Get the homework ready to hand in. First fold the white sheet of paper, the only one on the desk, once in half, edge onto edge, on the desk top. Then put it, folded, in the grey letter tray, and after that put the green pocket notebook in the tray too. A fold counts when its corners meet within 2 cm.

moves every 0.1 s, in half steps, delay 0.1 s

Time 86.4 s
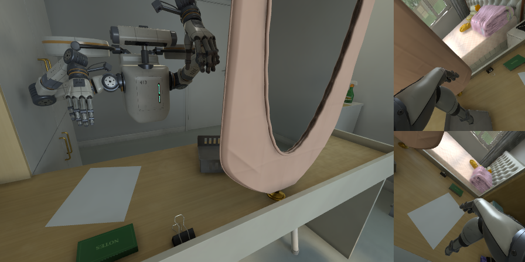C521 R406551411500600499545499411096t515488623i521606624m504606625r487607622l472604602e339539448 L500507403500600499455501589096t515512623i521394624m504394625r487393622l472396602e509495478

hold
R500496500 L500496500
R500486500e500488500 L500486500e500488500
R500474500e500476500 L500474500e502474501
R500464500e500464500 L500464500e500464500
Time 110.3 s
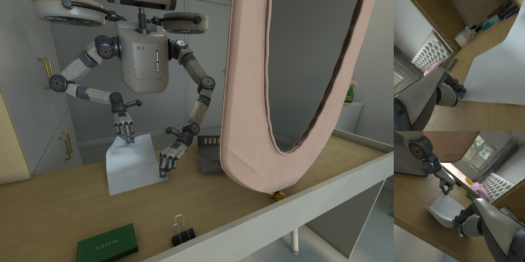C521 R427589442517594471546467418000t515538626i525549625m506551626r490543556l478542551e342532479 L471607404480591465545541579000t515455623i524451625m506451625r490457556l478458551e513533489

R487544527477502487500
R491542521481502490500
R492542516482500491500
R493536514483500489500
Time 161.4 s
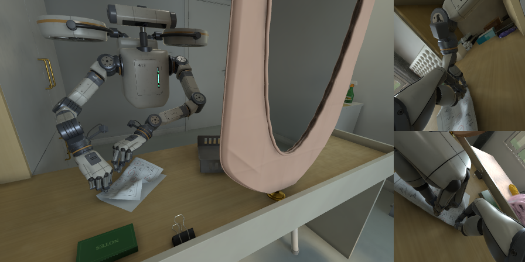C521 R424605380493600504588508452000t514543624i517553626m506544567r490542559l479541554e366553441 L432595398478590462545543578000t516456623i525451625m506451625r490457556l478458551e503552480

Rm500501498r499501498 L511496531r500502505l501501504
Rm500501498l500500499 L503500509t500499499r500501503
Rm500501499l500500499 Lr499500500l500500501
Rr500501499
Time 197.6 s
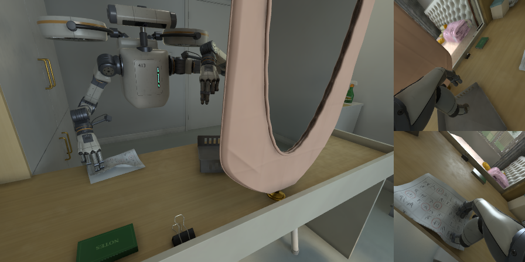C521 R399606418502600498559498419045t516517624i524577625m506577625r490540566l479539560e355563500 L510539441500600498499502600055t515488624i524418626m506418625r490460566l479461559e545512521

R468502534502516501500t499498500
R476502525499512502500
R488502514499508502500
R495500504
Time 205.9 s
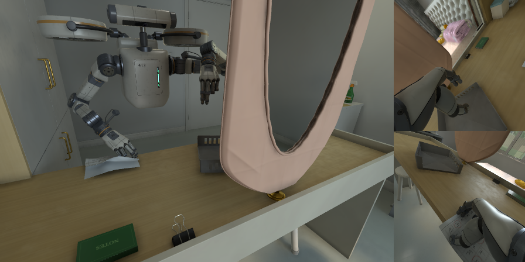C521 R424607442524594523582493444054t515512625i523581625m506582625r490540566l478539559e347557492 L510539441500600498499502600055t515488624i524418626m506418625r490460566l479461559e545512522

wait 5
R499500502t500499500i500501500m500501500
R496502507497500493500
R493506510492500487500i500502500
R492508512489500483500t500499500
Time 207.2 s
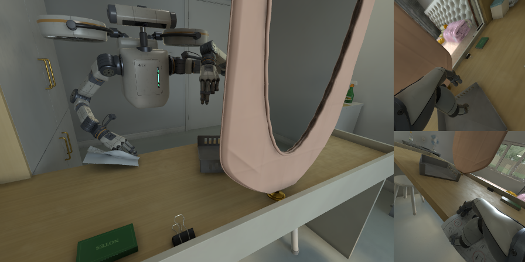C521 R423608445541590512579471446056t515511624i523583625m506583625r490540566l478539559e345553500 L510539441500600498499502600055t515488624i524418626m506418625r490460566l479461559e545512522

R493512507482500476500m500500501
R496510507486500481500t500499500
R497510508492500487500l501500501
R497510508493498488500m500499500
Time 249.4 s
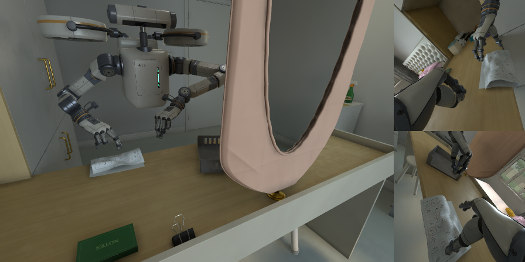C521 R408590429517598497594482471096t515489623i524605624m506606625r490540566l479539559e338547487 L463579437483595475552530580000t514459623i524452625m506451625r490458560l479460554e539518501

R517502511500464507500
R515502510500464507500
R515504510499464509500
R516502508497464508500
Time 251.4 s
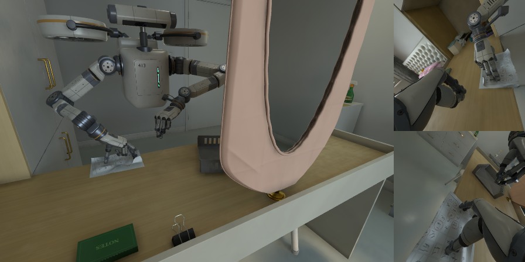C521 R418606432501600500592499540096t515488623i524605624m506606625r490540566l479539559e346550460 L463579437483595475552530580000t514460624i524452625m506451624r490458560l479460554e539518501

Rm500499500
hold
R500496500
R500494500
R500490500
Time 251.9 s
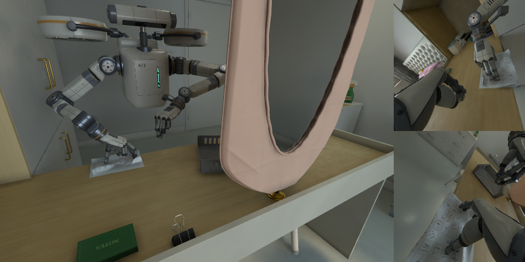C521 R418606432501600500592499540096t515488623i524605624m506606625r490540566l479539559e346550460 L463579437483595475552530580000t514460623i524452625m506451624r490458560l479460554e539518501

R500488500
R500486500
R500484500
R500484500
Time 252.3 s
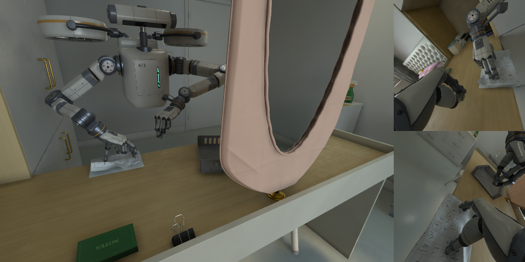C521 R418603432501600500592499540096t515489623i524605624m506606625r490540566l479539559e345549460 L463579437483595475552530580000t514460623i524452625m506451624r490458560l479460554e539518501

R500484500
R500482500
R500480500
R499474502
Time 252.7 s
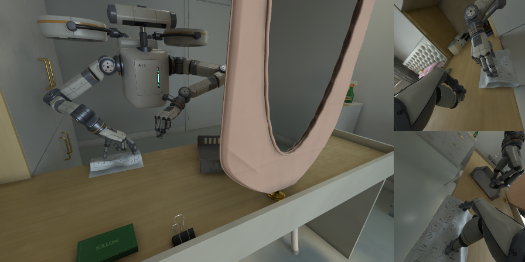C521 R418599432501600500592499540096t515489623i524605624m506606625r490540566l479539559e345548459 L463579437483595475552530580000t514460623i524452625m506451624r490458560l479460554e539518501

R498466503
R498460503
R498460503
R499476502
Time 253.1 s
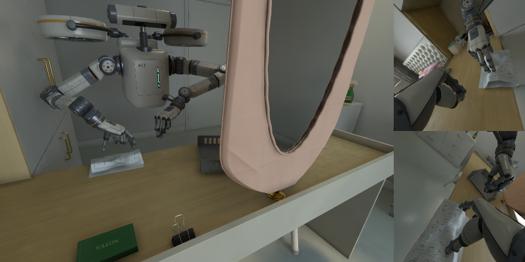C521 R417591432501600500592499540096t515489623i524605624m506606625r490540566l479539559e343544458 L463579437483595475552530580000t514460623i524452625m506451624r490458560l479460554e539518501

R499492502
hold
hold
hold
R504502501500508500500t500505501i500493501m500494500 L514498507501502498500
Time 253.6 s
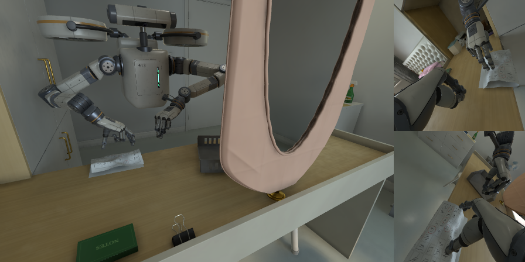C521 R417589433501600500592499540096t515489623i524605624m506606625r490540566l479539559e342543457 L463579437483595475552530580000t514460623i524452625m506451624r490458560l479460554e539518501

R509502501499518502500t500511501i500485501m500488500 L531496515t500497499
R512502503499528504500t500513501i500486501m500488500 L545492523500502500500
R515502503499534504500t500512500i500489500m500488500 L554492526500504500500
R515502503499536504500t500511500i500489500m500488500 L559492530500504500500
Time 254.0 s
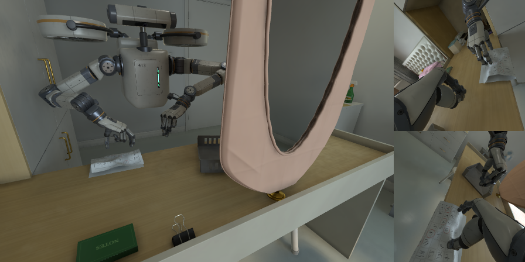C521 R419590433499600500597501525076t515501625i524590626m506593625r490540566l479539559e341543459 L470578441483595475554530579000t514460623i524452625m506451624r490458560l479460554e542515507

R515502503498536506500t500511500i500489500m500488500 L559492530502504501500
R517504504498538506500t500511500i500490500m500488500e504520515 L559490530502504501500
R517504504499538504500t500509500i500495500m500495500e511526517 L554490526500504500500
R515502503501536506500t500503500i500497500m500496500 L535494516
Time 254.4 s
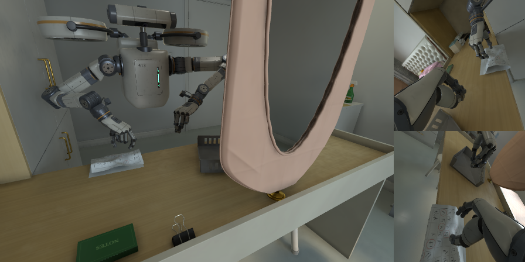C521 R422590434495600500600505496048t515514625i524577626m506578625r490540566l479539559e342545461 L483576448482595476556530577000t514460623i524452625m506451624r490458560l479460554e545506520

R515502503501536506500t500502500m500498500
R515504503501536506500t500502500i500497500m500497500r500500499
R517504504501538506500t500500499i500499500m500499500r501500500 Li501498500
R518502502502538504500t500501500 L500500500
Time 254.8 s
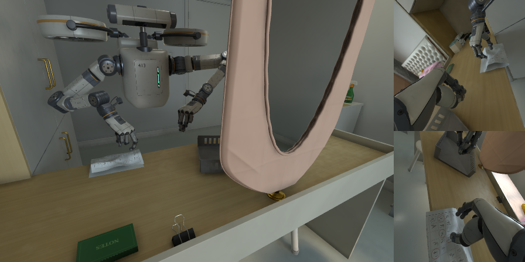C521 R426591434491600503595510469042t515518625i524575626m506575625r490540566l479539559e345551464 L486575449482595476556530577000t514460623i524452625m506451624r490458560l479460554e544502523

R516502501502536504500i500501500
R515502503502536504500r499500500
R515504503502536504500
R515504503504536505500
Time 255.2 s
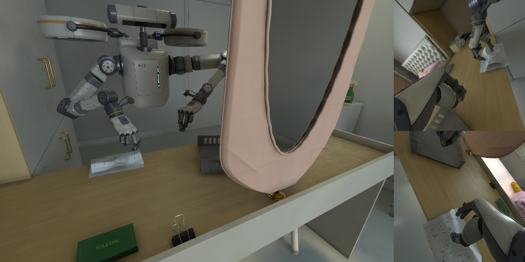C521 R429592435490599508582513444042t515518625i524575626m506575625r490540566l479539559e352559466 L486575449482595476556530577000t514460623i524453625m506451624r490458560l479460554e544501523

R516502501504536505500
R516502501504536505500
R513506502504536505500t500499500i500501500m500501500
R514512500507534507500
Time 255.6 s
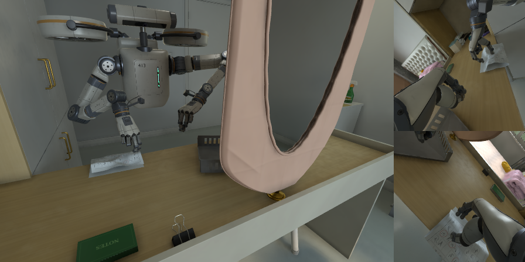C521 R432592436490598514562517424042t515518625i524575626m506575625r490540566l479539559e361566467 L486575449482595476556530577000t514460623i524453625m506451624r490458560l479460554e544501523

R513518499513528509500
R511526495518516512500
R506530492522504514500
R503528495519498510500
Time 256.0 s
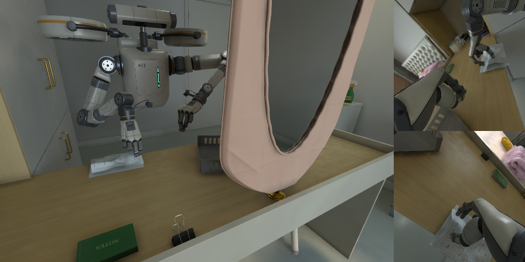C521 R435597435485595527546531417044t515517625i524576626m506576625r490540566l479539559e371571466 L486575449482595476556530577000t514460623i524453625m506451624r490458560l479460554e544501523

R502524497513498506500t500502500i500499500
R502522497507500504500t500506499i500497499m500497499r500500499
R502520497503500502500t500501500i500499500m500499500r501500500
R501516498498498499500m500499500
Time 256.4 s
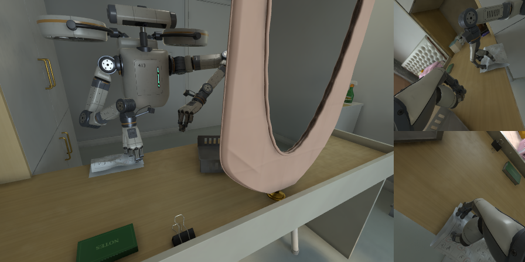C521 R435602435480592535545540420041t515520624i524575625m506576625r490540566l479539559e375571464 L486575449482595476556530577000t514460623i524453625m506451624r490458560l479460554e544501523

R500512500493498496500t500498500
Rr499500500
hold
R500502500m500501501
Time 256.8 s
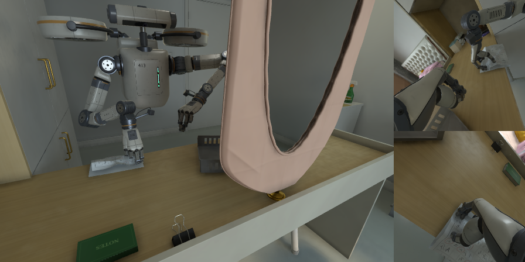C521 R435604435481593533547537420040t515519624i524575626m506574625r490540566l479539559e374571465 L486575449482595476556530577000t514460623i524453625m506451624r490458560l479460554e544501523

hold
Rm500502501
Ri500499500
hold
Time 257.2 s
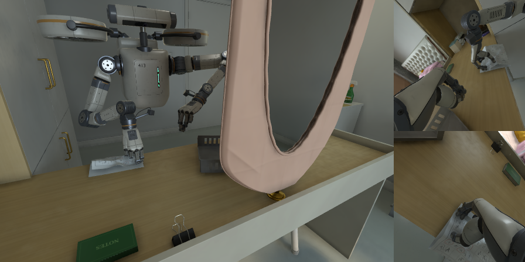C521 R435604435482593532547537420040t515519624i524575626m506573625r490540566l479539559e374571465 L486575449482595476556530577000t514460623i524453625m506451624r490458560l479460554e544501523

Rm500503501
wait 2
R499504502493500496500t500502500i500498499m500500501
R499506502486500493500t501506499i500496499m500498499r500500499l500500499
R498506503484500492500t501511498i500494499m500496499r500500497l500500497
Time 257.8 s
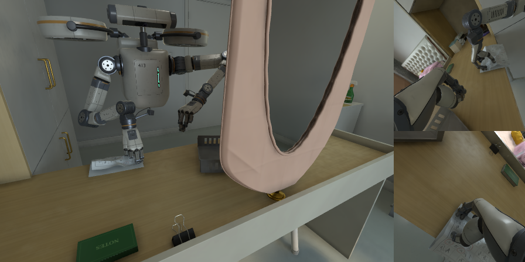C521 R435605435484594529547533418037t515520624i524573625m506572625r490540566l479539559e373571466 L486575449482595476556530577000t514460623i524453625m506451624r490458560l479460554e544501523

R498506503485500490500t501510498m500496499
R499502502t500505500r500500497l501500497
R500500500497500498500t500500501m500499501r500500497
Rt499498501l501501498
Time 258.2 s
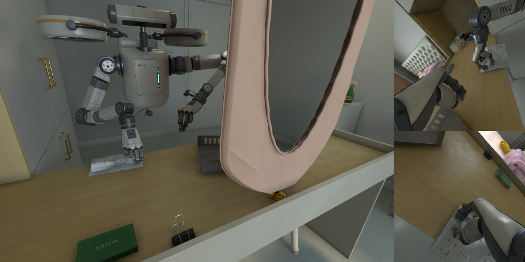C521 R435605435488597521549524416023t516530623i524568624m506568624r490540563l479539556e368571470 L486575449482595476556530577000t514460623i524453625m506451624r490458560l479460554e544501523

Ri500499501r500501498
Rl500501500
Rt500499500r500501500l500500501
Rm500499500r500501502
Rr500500502l500499502
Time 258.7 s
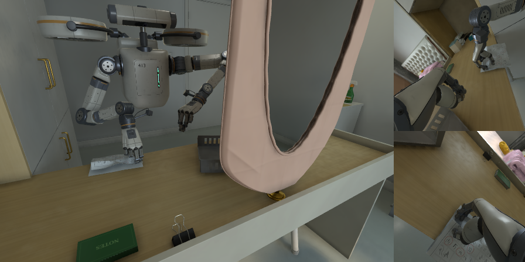C521 R435605434488597520549523416024t515528624i524567625m506568625r490540560l479540555e368570470 L486575449482595476556530577000t514460623i524453625m506451624r490458560l479460554e544501523

Rt500499501r500500502
Rl500500502
Rr500500501
Ri500499500r500500501
R499500502500502500500r500500501
R499500509498510499500t500499500i500502500m500502501r500500501l501499501
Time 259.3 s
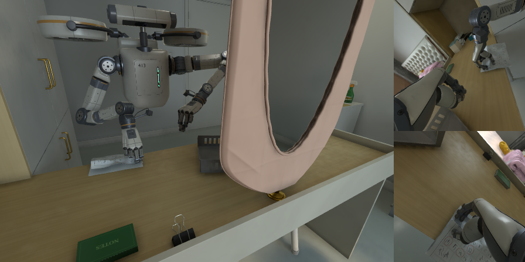C521 R435605434488597520549523416025t515526624i524567625m506567625r490541563l478540558e368570470 L486575449482595476556530577000t514460623i524453625m506451624r490458560l479460554e544501523

R497500515495516497500t500495500i500506500m500505501r500500502
R497502512493512496500t500493500i500508500m500507500l500500501
R498504506491504496500t500494500m500507500l500500501
R499506502484500494500m500506500
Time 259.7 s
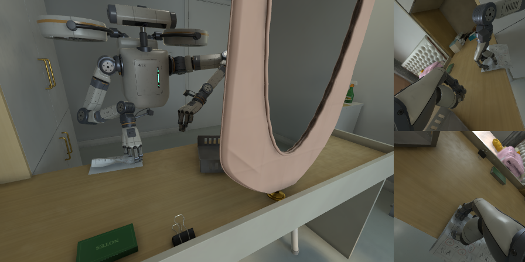C521 R435605437492598518542519411034t515522624i524571625m506571625r490540565l479539559e367571474 L486575449482595476556530577000t514460623i524453625m506451624r490458560l479460554e544501523

R498508503478500490500m500505501
R497508505476500489500i500501500m500505501
R498510506478500490500t500499500m500500501
R499508504486500493500t500498500m500499500
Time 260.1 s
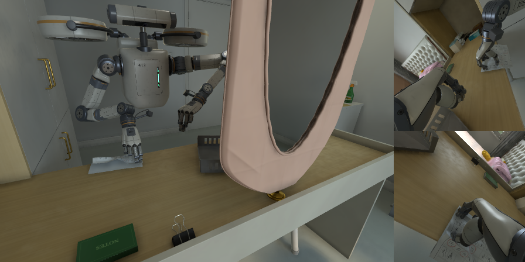C521 R435606437498600503543503410040t515520624i524574625m506576625r490541566l479539559e361569481 L486575449482595476556530577000t514460623i524453625m506451624r490458560l479460554e544501523

Rt500495500i500502500m500500499
R500506500t501494500i500502500m500501499
R501506496t501491500i500504500m500503500
R501506496502500501500
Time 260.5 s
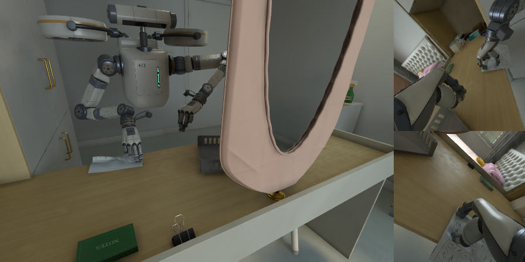C521 R435607437502600497543496410042t514519624i524576625m506576625r490541566l479539559e359568483 L486575449482595476556530577000t514460623i524453625m506451624r490458560l479460554e544502523

R502506497t501491500i500505500m500505500
R503504495t501492501m500504500
R502504494t501490500i500505500m500506500
R501504496t500492500m500506500
